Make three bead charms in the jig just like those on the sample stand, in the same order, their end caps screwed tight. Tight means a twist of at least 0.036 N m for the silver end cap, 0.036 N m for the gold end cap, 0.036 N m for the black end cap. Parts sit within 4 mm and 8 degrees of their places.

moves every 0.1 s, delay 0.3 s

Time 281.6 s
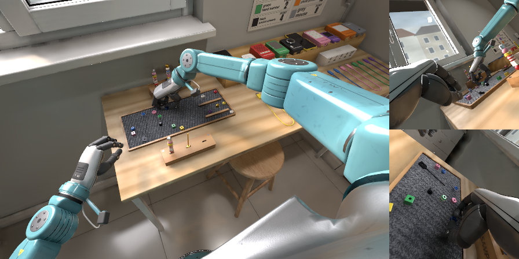C553 R475629372500600501400500498003t518533606i518559608m506543568e550563330 L445616321531559575500579438002t515462624i521445625m504444625e414602201

R500491501
R500491501
R501493500
hold
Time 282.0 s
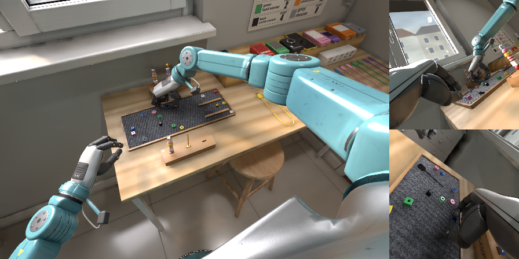C553 R475627372500600501400500498003t518533606i518559608m506544565e551561330 L446616320532559575500579438002t515462624i521445625m504444625e414602200

hold
hold
R499495500
R500488500
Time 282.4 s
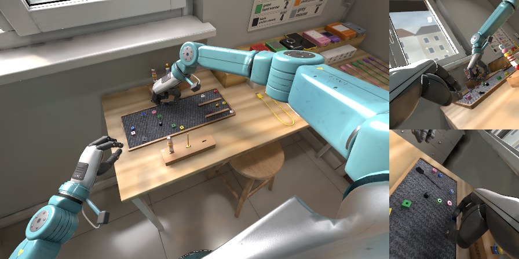C553 R475624373500600501400500498003t518533606i518559608m506543565e552559331 L445616321531559575500579438002t515462624i521445625m504444625e414602201

R502480498500501500500
R503476495499502500500
R506478486499505500500
R509482478500508500500
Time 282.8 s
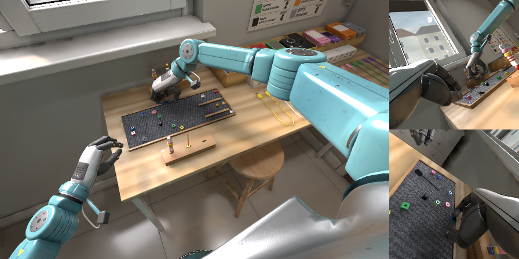C553 R475622373500600501400500498003t518533606i518559608m506543565e553558331 L445616320532559575500579438002t515462624i521445625m504444625e414602200

R513486472500511500500e536485500
R514488470499511500500
R514490469499511500500
R514491469499512500500
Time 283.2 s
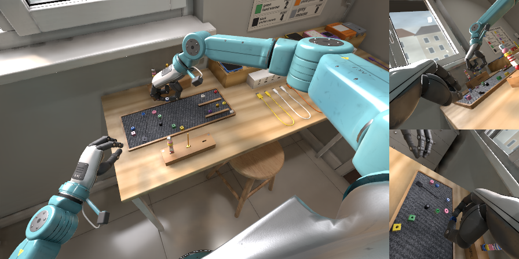C553 R478612366500600501400500507003t518533606i518559608m506543565e562554332 L446616320532559575500579438002t515462624i521445625m504444625e414602200

R515491469499512500500
R516491470499512500500
R516492470499513500500
R515493470499513500500
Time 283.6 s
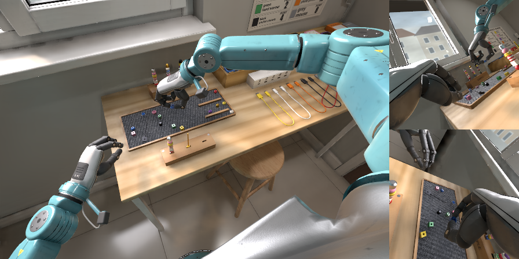C553 R484608355500600501402500521003t518533606i518559608m506543565e575549331 L445616321532559575500579438002t515462624i521445625m504444625e414602200

R514494469499512500500
R513496469499512500500
R512499472499510500500e509500496
R512502477499508500500
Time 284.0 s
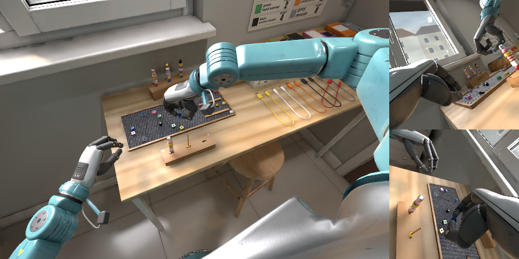C553 R491605341500600500408500540003t518533606i518559608m506543565e585548328 L445616320532559575500579438002t515462624i521445625m504444625e414602200

R509503484499505499500
R506504490499503499500
R503502495
hold
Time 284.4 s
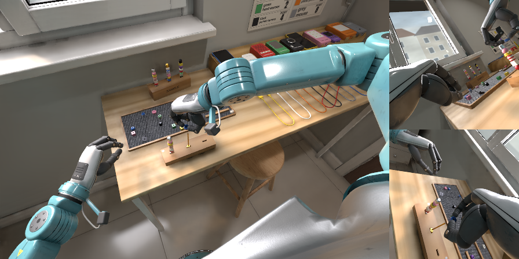C553 R496604330500600499415500552003t518533606i518559608m506543565e590548325 L446615320532559575500579438002t515462624i521445625m504444625e414602200

R500500499500500500500
hold
hold
R499501500500500495500
R498501501500500491500
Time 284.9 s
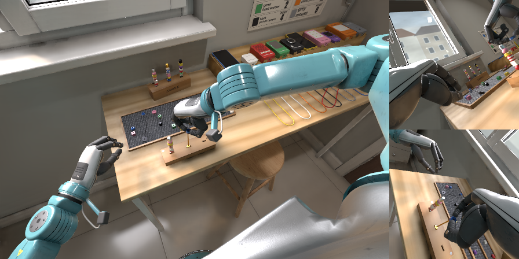C553 R497605328500600499416501554003t518533606i518559608m506543565e590549325 L446615320531559575500579438002t515462624i521445625m504444625e414602200

R498501501500500493500
R500501500
R501503500
R500504500
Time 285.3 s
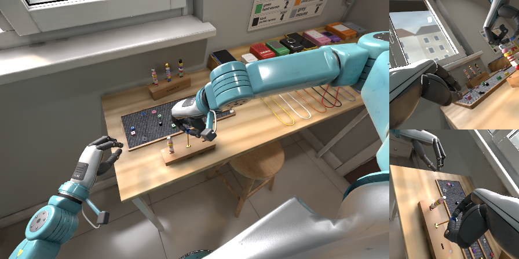C553 R497605328506600499416506554003t518533606i518559608m506543565e587548327 L446615320531559575500579438002t515462624i521445625m504444625e414602200

R499506501
R499506500
hold
hold
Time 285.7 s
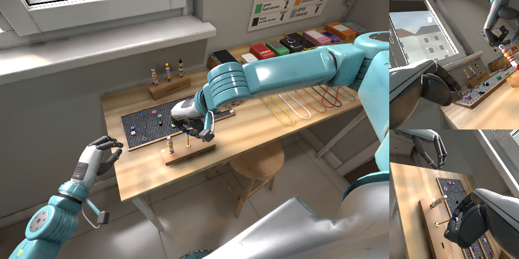C553 R497606328509600499416508554003t518533606i518559608m506543565e586549327 L446615320532559575500579438002t515462624i521445625m504444625e414602200

hold
Rt500501500i500498499
Rt500500499i500499500
Rt500499500i500501500
Rt500498500i500502500
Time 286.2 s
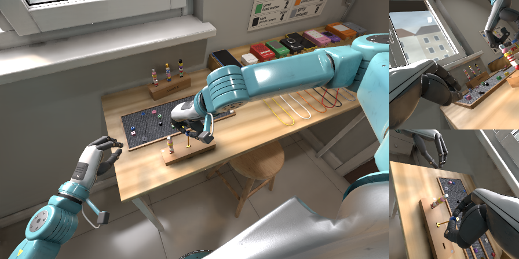C553 R497608328509600499416508554003t518533606i518559608m506543565e585550327 L446615320532559575500579438002t515462624i521445625m504444625e414602200

Rt500497501i500503500
Rt499495501i499506500m500500502
Rt499497500m500500506
Rt500499499m500500506
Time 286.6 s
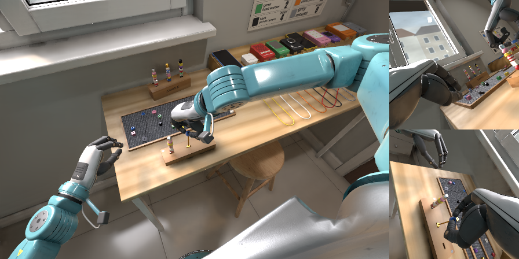C553 R497607328509600499416508554004t518532606i518559608m506543565e586550327 L446615320531559575500579438002t515462624i521445625m504444625e414602200

Rm500500506
Rm500500504
Ri500500499
hold
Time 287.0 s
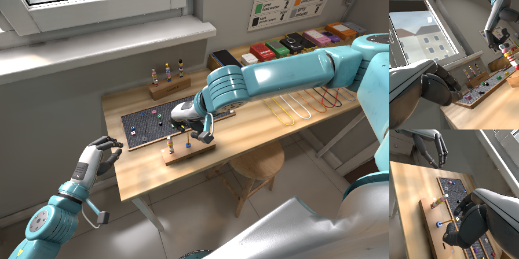C553 R497607328509600499416508554012t517528607i517565608m506543570e586550327 L446615320531559575500579438002t515462624i521445625m504444625e414602200

hold
R500493500
R501486502500501500500
R508487511500504500500
R515492521500508501500
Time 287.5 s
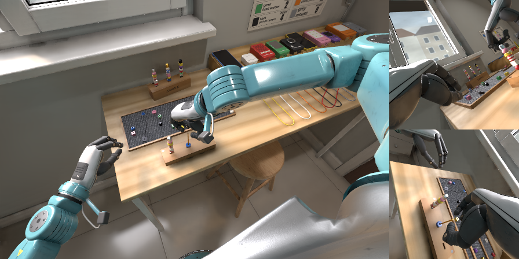C553 R497607328509600499416508554011t518528606i517566607m506543574e586550327 L446615320531559575500579438002t515462624i521445625m504444625e414602200

R520498530501513501500
R521501534501516501500
R522501536501517501500e514494493
R522499537501518502500
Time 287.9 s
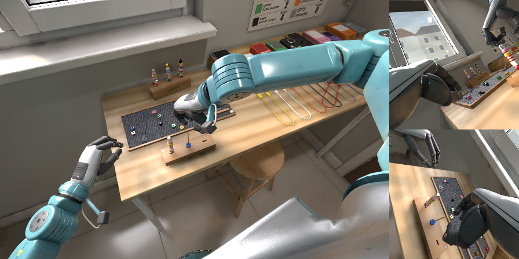C553 R500603332508600499419507559011t518528606i517566607m506543574e589547326 L446615320532559575500579438002t515462624i521445625m504444625e414602200

R524500537502518502500
R525503536502517502500
R525506535501516501500
R525509535501516501500
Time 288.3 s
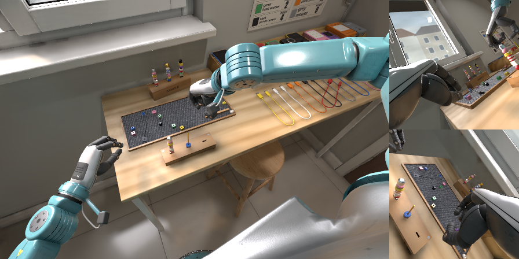C553 R509603347506600498436505576011t518528606i517566607m506543574e595545323 L446615320532559575500579438002t515462624i521445625m504444625e414602200

R524511535501516501500
R524511535501516502500
R522511531502514502500
R519510526502512501500
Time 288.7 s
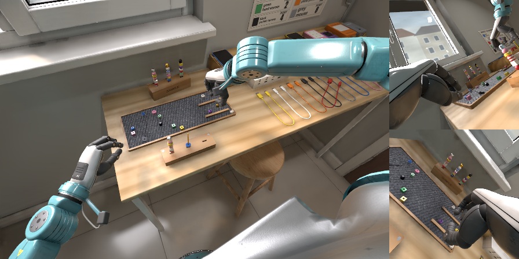C553 R519605362503600499456503590011t518528606i517566607m506543574e598545320 L446615320532559575500579438002t515462624i521445625m504444625e414602200

R514508518501509500500e498499501
R509506512501506500500
R504503506
R501502502500501500500
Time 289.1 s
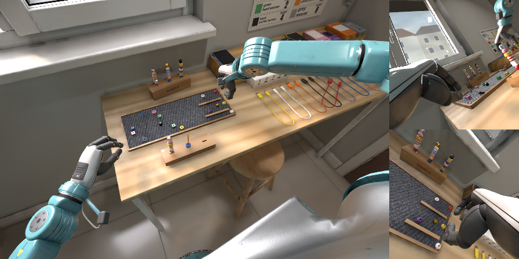C553 R528610375501600500475501597011t518528606i517566607m506543574e599547320 L446615320531559575500579438002t515462624i521445625m504444625e414602200

hold
hold
hold
Rt500499501i500501502
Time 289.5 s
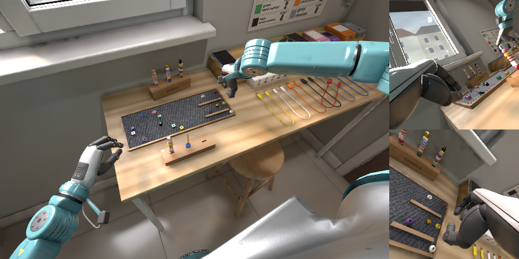C553 R530612378500600500480500598011t518528606i517566607m506543574e598547320 L445616321531559575500579438002t515462624i521445625m504444625e414602201

Rt500494509i498509511
Rt500481517i497524517
Rt501468516i498532513
Rt500470508i500525505
Rt498480501
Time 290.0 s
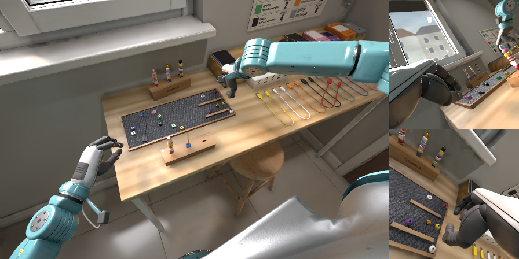C553 R530612378500600500480500598015t518526609i517569612m506543574e598547320 L445616321532559575500579438002t515462624i521445625m504444625e414602201

Rt497491498i501506498
Rt498495499
hold
hold
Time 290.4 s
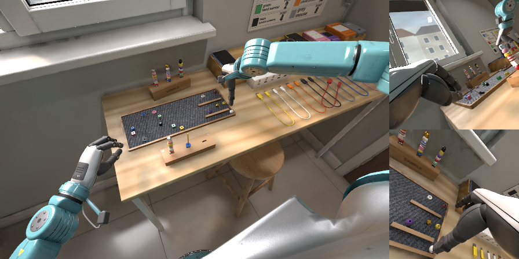C553 R530612378500600500480500598067t517491624i515603625m506543574e598547320 L445616321531559575500579438002t515462624i521445625m504444625e414602201

hold
hold
Rt500510501i500496500
Rt500515501i500491500
R499501500t500516501i500491500
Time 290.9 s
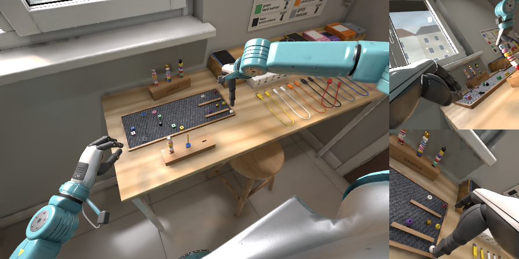C553 R530612378500600500480500598070t515488623i515601625m506543574e598547320 L445616321531559575500579438002t515462624i521445625m504444625e414602201

Rt500514501i500494499
Rt500514500i500492499
Rt500512500i500490500
Rt500510500i500489500
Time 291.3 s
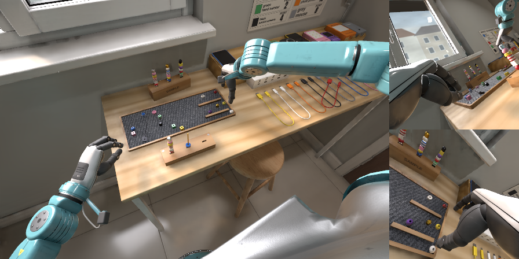C553 R530612378500600500480500598049t516503624i516591626m506543574e598547320 L445616321531559575500579438002t515462624i521445625m504444625e414602201

Rt500509500i500488500
Rt500508500i500488500
Rt500509500i500488500
Rt500499500i500498500
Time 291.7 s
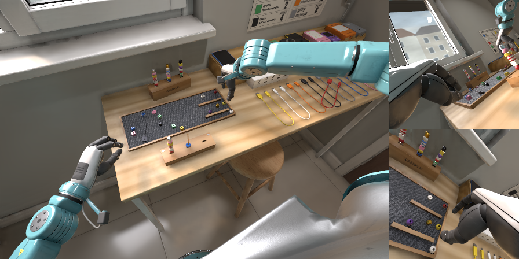C553 R530612378500600500480500598031t516516625i516581626m506543574e598547320 L445616321531559575500579438002t515462624i521445625m504444625e414602201

Rt500504499i500494499m500500499
Rt500503500i500496500m500500501
hold
Rt500503500
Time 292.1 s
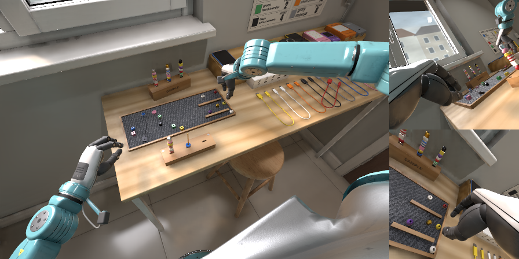C553 R530612378500600500480500598017t515524625i516569626m506543574e598547320 L445616321531559575500579438002t515462624i521445625m504444625e414602201

Rt500504499i500495499m500500499
Rt499502500i499499500m500501500
R500501500
R500503499
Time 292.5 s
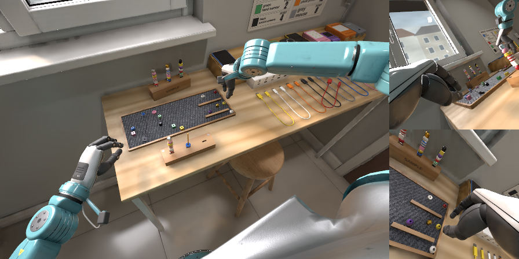C553 R530612378500600500480500598011t516528624i516564626m506543574e598547320 L445616321531559575500579438002t515462624i521445625m504444625e414602201

R500505499i500501500
R499505500
R499506501
R500507500
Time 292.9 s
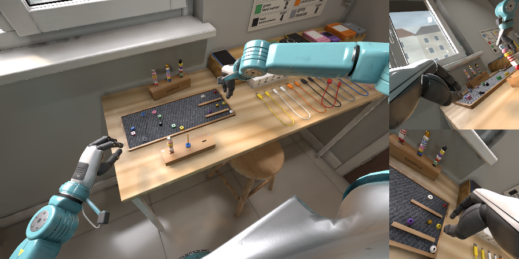C553 R530613378500600500480500598009t515530624i515563626m506544574e598547320 L445616321531559575500579438002t515462624i521445625m504444625e414602201

R500509499
R500510499
R501511500
R501511500
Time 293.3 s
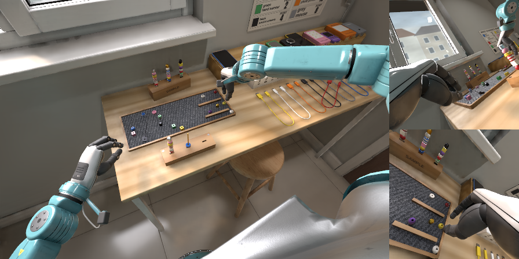C553 R530616378500600500480500598010t515529625i515564626m506544575e597548321 L445616321532559575500579438002t515462624i521445625m504444625e414602201

R501510500
R500509501
R499507501
R499505500
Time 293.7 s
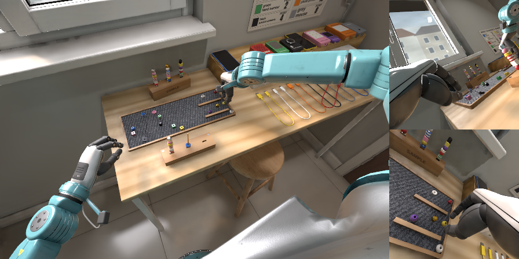C553 R530620378500600500480500598010t515529625i515564626m506544575e597550321 L445616321531559575500579438002t515462624i521445625m504444625e414602201

hold
hold
hold
R500501500
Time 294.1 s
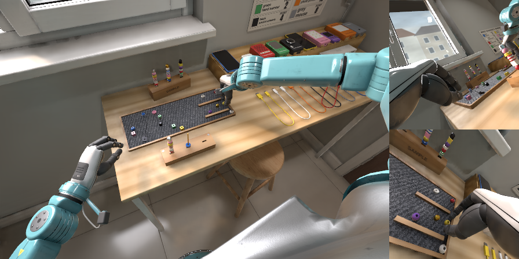C553 R530622378500600500480500598010t515529625i515564626m506544575e596551321 L445616321531559575500579438002t515462624i521445625m504444625e414602201

R500503499
R500505499
R500505499
R500503500
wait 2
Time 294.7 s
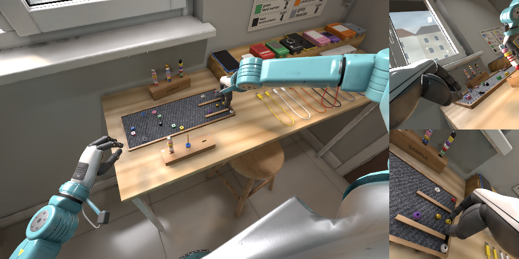C553 R530624378500600500480500598010t515529625i515564626m506544575e596552321 L445616321531559575500579438002t515462624i521445625m504444625e414602201

Rt500504500i500496500
Rt500506500i500494500
Ri500494500
Rt500505500i501493500
Rt501503499i501496499
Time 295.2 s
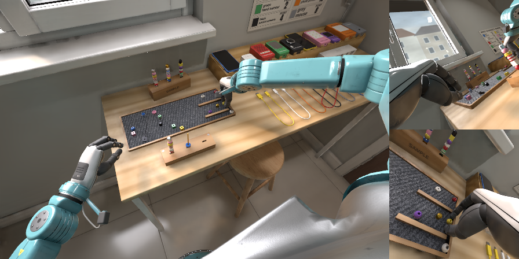C553 R530625378500600500480500598009t515530625i515563626m506544575e596552321 L445616321531559575500579438002t515462624i521445625m504444625e414602201

Rt501507498i501493497m500499498
Rt501509497i501492496m500500497
Rm500500497
Rt501510497i502492498m500500497
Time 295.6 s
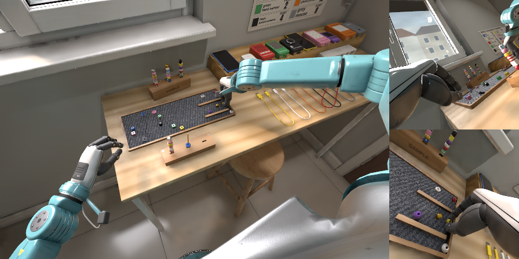C553 R530624378500600500480500598003t515534625i516559627m506544575e596552321 L445616321531559575500579438002t515462624i521445625m504444625e414602201

Rm500500497
Ri501491498m500500497
hold
R500499500t501508498m500500497
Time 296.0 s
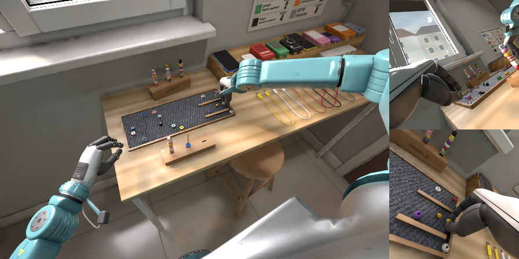C553 R530624378500600500480500598001t515535624i516558625m506544571e596552321 L445616321532559575500579438002t515462624i521445625m504444625e414602201

R500496500
R500492501
R500490501t501509497m500500497
R499490500
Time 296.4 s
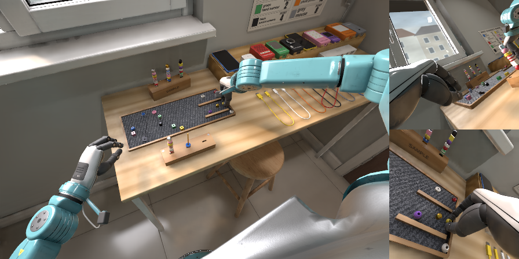C553 R530624378500600500480500598001t515535624i516558626m507544568e596552321 L445616321532559575500579438002t515462624i521445625m504444625e414602201

R499491500
R500493501m500501498
hold
hold
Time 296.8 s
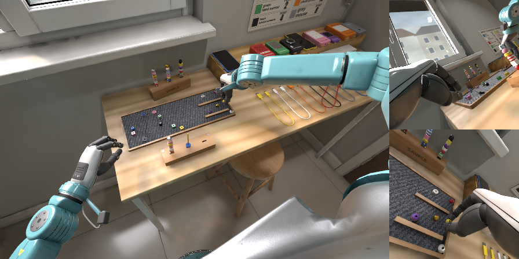C553 R530621378500600500480500598001t515535624i516557626m507544565e596551321 L445616321531559575500579438002t515462624i521445625m504444625e414602201

hold
R499504499
R499507499
R500510499
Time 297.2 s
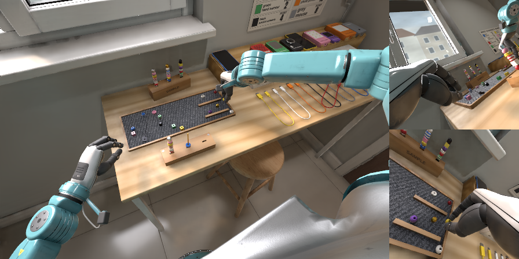C553 R530619378500600500480500598001t515535624i516557626m507545563e597550321 L445616321532559575500579438002t515462624i521445625m504444625e414602201

R501509500
R500508500
R499505500
R500504499
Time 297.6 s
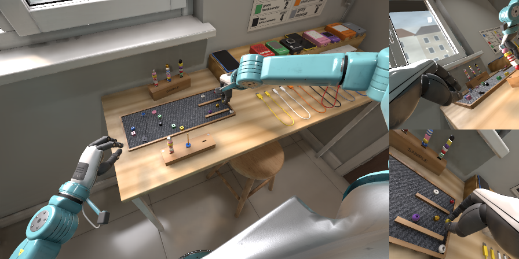C553 R530622378501600500480500598001t515536624i516557626m507545563e596551321 L445616321532559575500579438002t515462624i521445625m504444625e414602201

Rt500506499i501494498
Rt500502499i500498499
Rt500499500i500501500
Rt500499500i500501500
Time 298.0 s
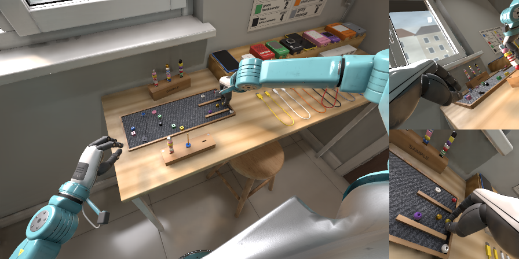C553 R529624378500600500480500598000t515536624i516557626m507545563e596552321 L445616321531559575500579438002t515462624i521445625m504444625e414602201

Rt500498500i500502500
Rt500498500i499502500
Rt500496500i499504500
Rt500498500i499504500m500500502
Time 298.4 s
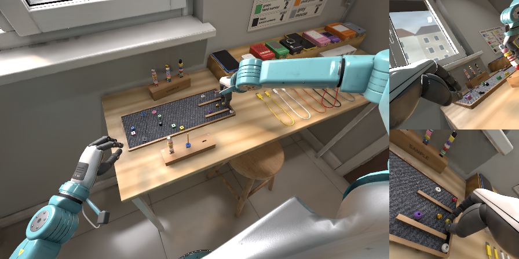C553 R530624378500600500480500598003t515534624i516559626m507545563e596552321 L445616321531559575500579438002t515462624i521445625m504444625e414602201

Rm500498504
Ri500501500m500499508
Rm500499504
Rm500500502
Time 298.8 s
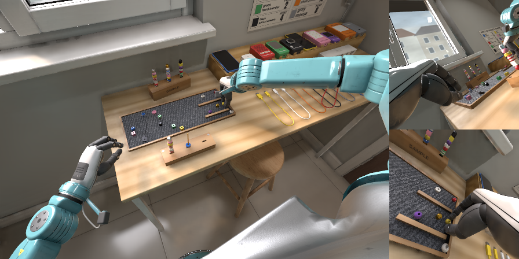C553 R530624378500600500480500598008t515531624i515563626m507545564e596552321 L445616321532559575500579438002t515462624i521445625m504444625e414602201

Rm500500502
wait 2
R499501500m499500502
R498502500m499500502
Rm500500502
R499502501m500500502
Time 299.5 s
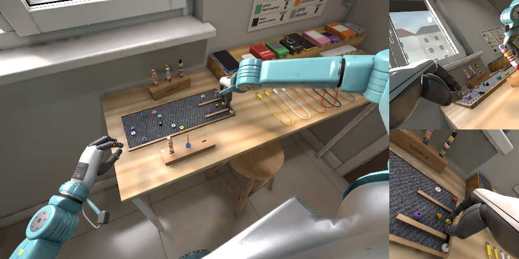C553 R530624378500600500480500598008t515531624i515563626m507544571e596552321 L445616321532559575500579438002t515462624i521445625m504444625e414602201

Rt500503500i500495500
Rt500505500i501494500
Ri501493500
Rt500505500i501492499
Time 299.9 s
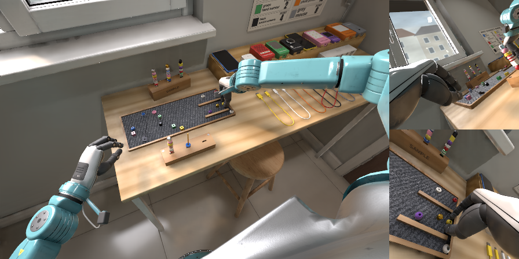C553 R529625378500600500480500598008t515531624i515563626m506543573e595552321 L445616321531559575500579438002t515462624i521445625m504444625e414602201

Rt501503499i501494498
Rt501507498i501491497m500500497
Ri501492497
Ri501493498m500500497
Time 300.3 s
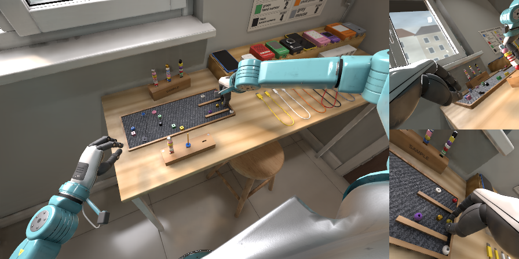C553 R529624378500600500480500598002t515534625i516559627m506543574e595552321 L445616321531559575500579438002t515462624i521445625m504444625e414602201

Rm500500497
hold
Rm500500497
hold
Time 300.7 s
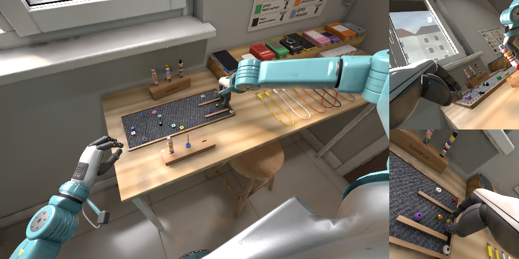C553 R529625378500600500480500598002t515534625i516557626m506544571e595553321 L445616321532559575500579438002t515462624i521445625m504444625e414602201

R500500499m500500497
R500498499
R500495500m500500497
R500492501
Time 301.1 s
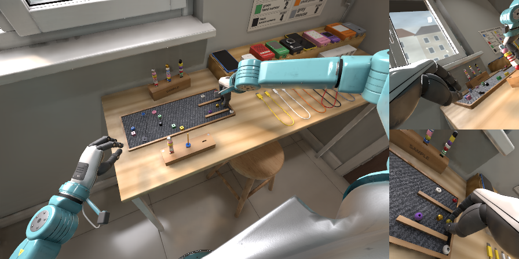C553 R529624378500600500480500598002t515534625i516557626m506544568e595553321 L445616321532559575500579438002t515462624i521445625m504444625e414602201

R500490500
R500490500
R501493500
R501497500
